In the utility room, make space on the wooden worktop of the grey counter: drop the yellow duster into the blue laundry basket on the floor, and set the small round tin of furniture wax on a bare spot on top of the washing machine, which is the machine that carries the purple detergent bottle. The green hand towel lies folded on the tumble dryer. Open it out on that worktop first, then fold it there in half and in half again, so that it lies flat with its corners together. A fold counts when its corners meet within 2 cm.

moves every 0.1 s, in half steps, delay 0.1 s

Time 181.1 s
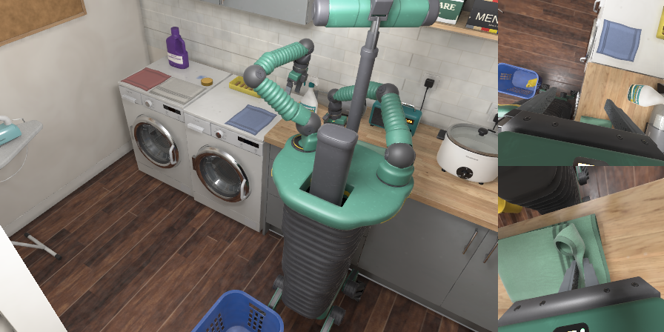C541 R625813665515598491417518553014e656710615 L559743664485598510555500583110e513684604

R504496498
hold
hold
L501496498
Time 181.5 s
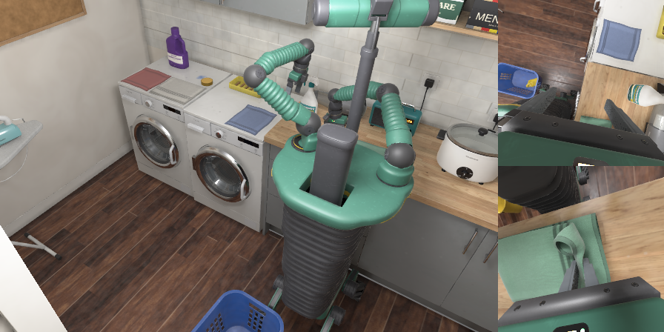C541 R625813665515598491417518553014e657710615 L560743664485598510555500583110e513684605

R501498498500500500510
R494498501
R488496504e494518506
Re503522507
Re513520506
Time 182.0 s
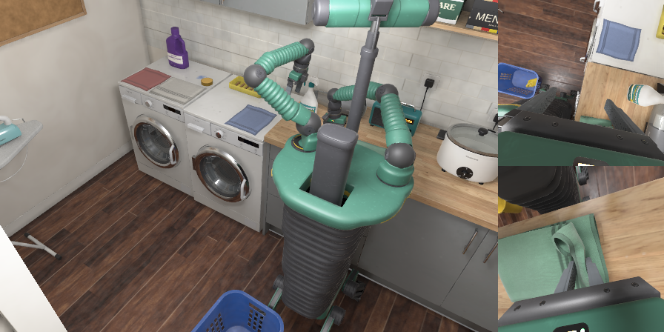C541 R624813666515598490417518553024e656712615 L560743664485598510555500583110e513684605

R500496500502500501518e513518506
R494496501e500518507
R488496504e489518507
Re499520506
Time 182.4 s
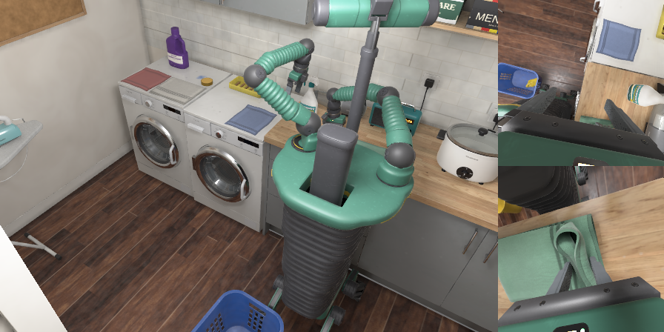C541 R623812667515598491417518553042e658715616 L560743664485598510555500583110e513684605

R496498500e510528506
R501498498500500500500e517534506
R501498498500500500518e516536505
R496496500e501526506
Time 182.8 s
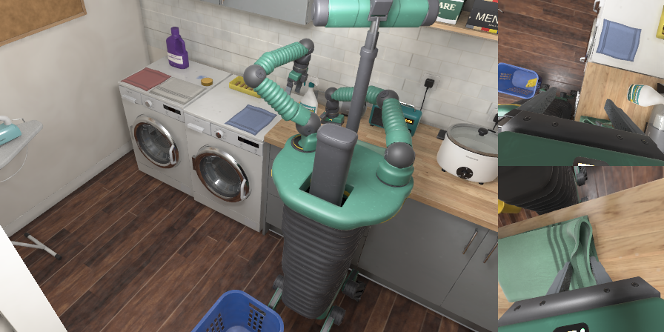C541 R622812668515598490417518553042e660720617 L560743664485598510555500583110e513684605

R488494504
R477478511
R471460517500500500540
R483440516502500504540
